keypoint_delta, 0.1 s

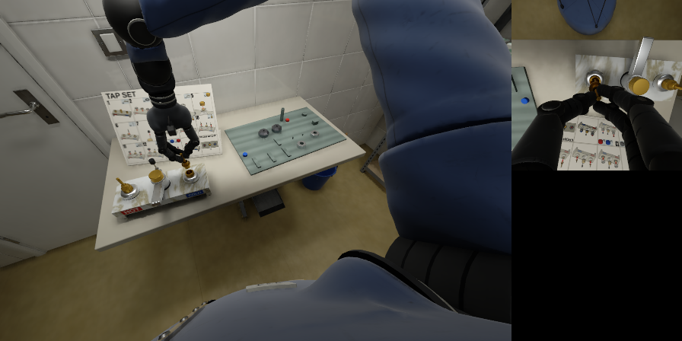R -246 412 418, -6 100 -4, -94 -7 -32, 0, tips 0 -10 176, 15 9 178, -15 4 175. Base. Camera 590, 0 77 64, 100 0 0

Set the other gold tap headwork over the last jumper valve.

R502502499502501501494500498t500507497i500489495m500499499
